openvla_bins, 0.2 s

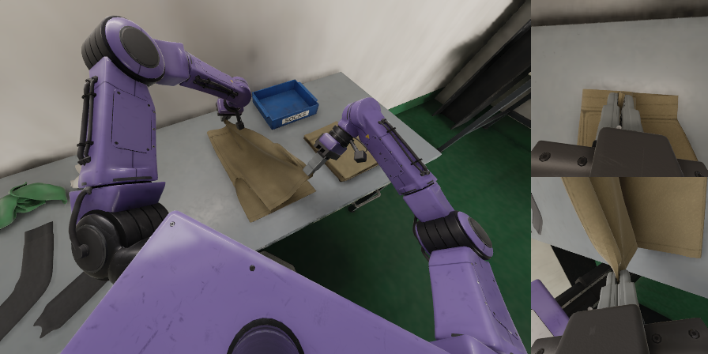R 140 -21 570, -56 70 44, 66 6 75, 4. L -182 -262 778, -44 10 89, 88 -15 45, 7. Base. Head 26 60. Camera 1436, 0 -50 -87

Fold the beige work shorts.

133 134 146 128 124 135 0 133 129 136 118 119 125 12 128 128 128 128 128
